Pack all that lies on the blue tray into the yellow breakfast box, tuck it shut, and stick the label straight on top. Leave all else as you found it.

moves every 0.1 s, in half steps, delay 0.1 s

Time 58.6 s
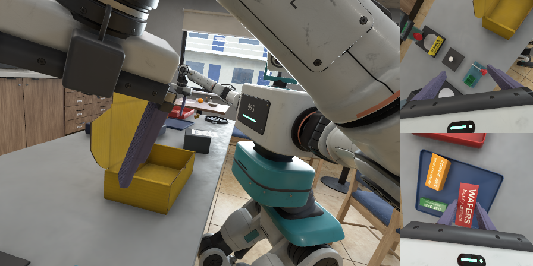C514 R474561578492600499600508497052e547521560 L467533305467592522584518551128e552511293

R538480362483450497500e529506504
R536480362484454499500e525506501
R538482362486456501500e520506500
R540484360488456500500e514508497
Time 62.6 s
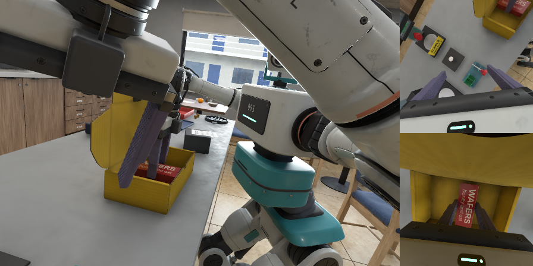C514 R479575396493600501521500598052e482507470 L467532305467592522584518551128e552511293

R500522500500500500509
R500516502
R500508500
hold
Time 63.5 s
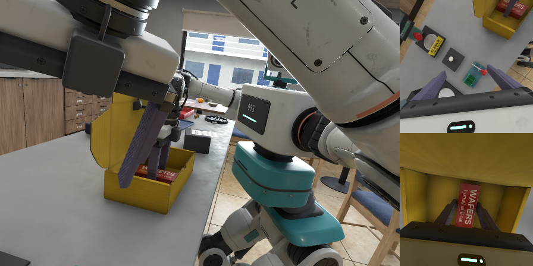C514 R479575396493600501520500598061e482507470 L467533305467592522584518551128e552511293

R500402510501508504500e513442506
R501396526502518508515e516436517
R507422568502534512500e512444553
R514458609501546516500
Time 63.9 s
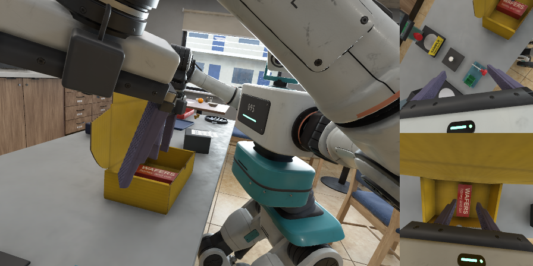C514 R480555403488599503534501594061e484495476 L467533305467592522584518551128e552511293

R512482630502548518500
R511492637501544516500
R511500637500540512500
R510504635500538510500
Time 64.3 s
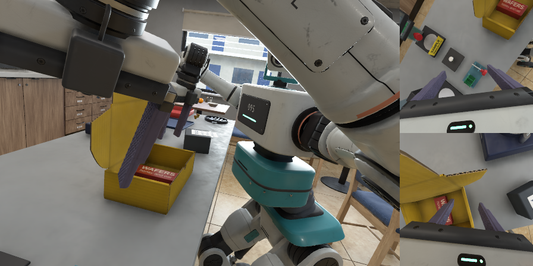C514 R482552432477597508563509578076e488491501 L467533305467592522584518551128e552511293

R510506635500536508500e541506616
R509506637500534508500e554514620
R509506639500532508500e565528622
R508506641500530508500e577542619
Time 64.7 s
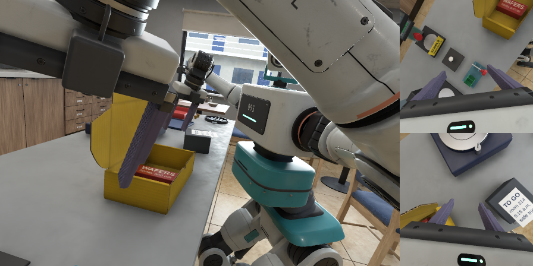C514 R484553461472595512579516559076e499495527 L467533305467592522584518551128e552511293

R505504638499530506500e587552611
R502504636499530506500e597560597
R502504634501530506500e603566586
R500502635501528506500e608570570
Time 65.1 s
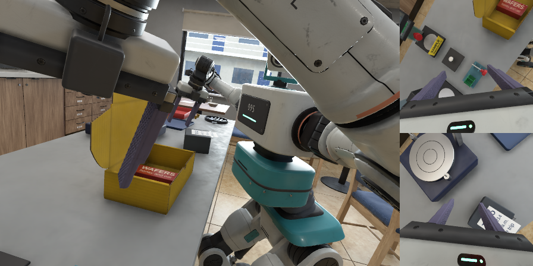C514 R484554490470594517589521540076e520508550 L467533305467592522584518551128e552511293

R496504633499526504500
R490506633499526504500
R484506634501528504500
R482506636501526504500
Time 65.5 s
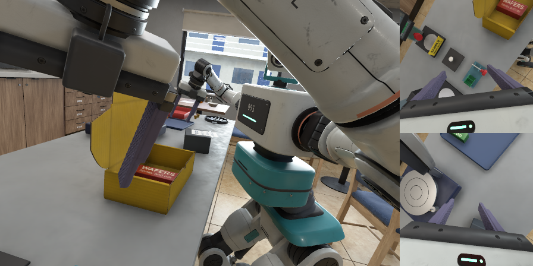C514 R482554519471593520594525521076e543523560 L467532305467592522584518551128e552511293

R478504637501526504500
R476502635500526502500e539530500
R472500636500524502500
R466500637502524502500
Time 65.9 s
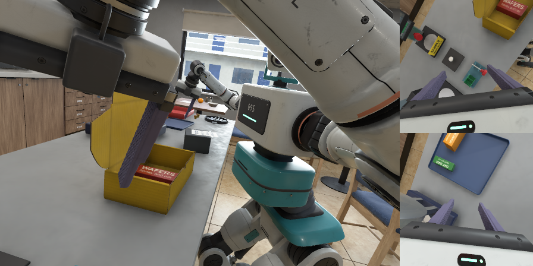C514 R477555548473593524596527503076e553530560 L467532305467592522584518551128e552511293

R462502636502526500500
R452500630502524500500
R445500625504524499500
R438500620506524499500
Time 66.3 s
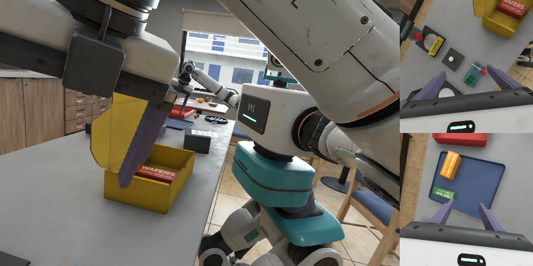C514 R467555575479594528595526485076e548525560 L467532305467592522584518551128e552511293

R432504611505524497500
R430506601505522495500
R434510587507518495500
R442514567507516495500e409462463
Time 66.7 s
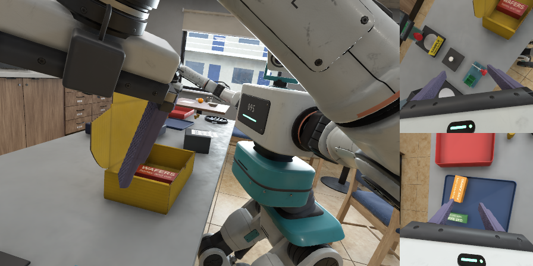C514 R452556596488594531593522470076e529517555 L467532305467592522584518551128e552511293

R460516547507512495500
R479512529505506497500
R493512516504502499500
hold
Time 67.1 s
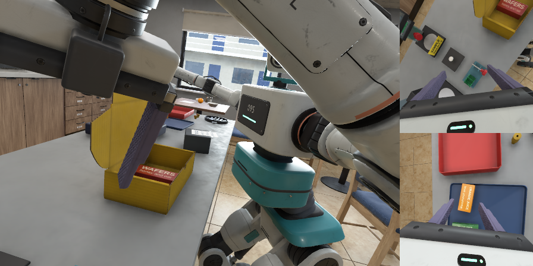C514 R447559603493594534591520464076e518513550 L467532305467592522584518551128e552511293

hold
hold
R498518509
R495538517
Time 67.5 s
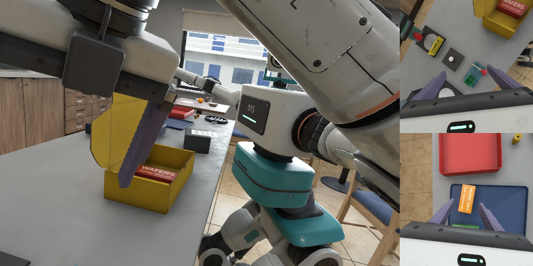C514 R447560604492593535591521465076e519513550 L467532305467592522584518551128e552511293

R494550522
R494552522
R496548519
R497538515
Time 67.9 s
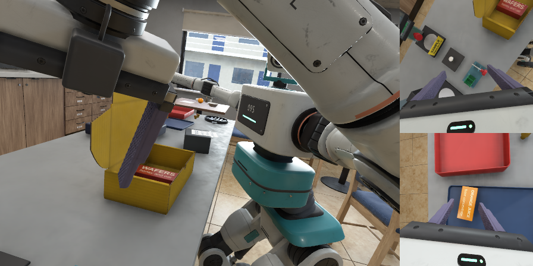C514 R446571608492593535591520465076e516516549 L467532305467592522584518551128e552511293

R500522508
hold
hold
R498498500500500500467
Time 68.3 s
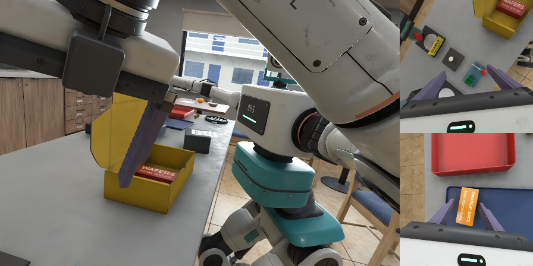C514 R445574609492593535591521465076e516517549 L467532305467592522584518551128e552511293

hold
R500500500
hold
hold
